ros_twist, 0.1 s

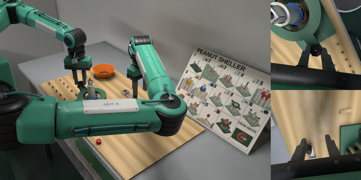R 631 -190 131, 0 0 -100, -99 14 0, 45. L 505 60 128, 0 0 -100, -61 80 0, 27. Camera -71 -777 723, 63 55 -54, 66 -75 1

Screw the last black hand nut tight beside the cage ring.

right_twist: {linear: {x: 0.000, y: 0.000, z: 0.000}, angular: {x: 0.00, y: 0.00, z: 0.00}}
right_gripper: {position: 0.045}
left_twist: {linear: {x: 0.000, y: 0.000, z: 0.000}, angular: {x: 0.00, y: 0.01, z: -1.49}}
left_gripper: {position: 0.023}
